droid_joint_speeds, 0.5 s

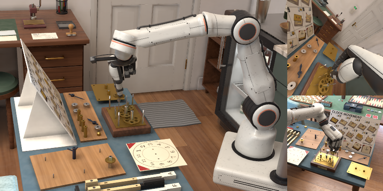R joints -26 15 89 -71 101 60, 603 107 130, -10 -11 -99, 50 -87 5, 0, tips 21 52 177, 23 79 178, 9 63 92, -15 60 81, -31 59 74. Torso joints 345. Base. Camera 70 1614 913, 25 -86 -45, -95 -31 7

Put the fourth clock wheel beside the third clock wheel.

[-0.02, -0.01, 0.06, -0.02, -0.05, 0.10, 1.00, 0.000, 0.000, 0.000, 0.000, 0.000, 0.000, 0.000, 0.000, 0.000, 0.000, 0.000, 0.000, 0.000, 0.000, 0.000, 0.000, 0.000, 0.000, 0.000]
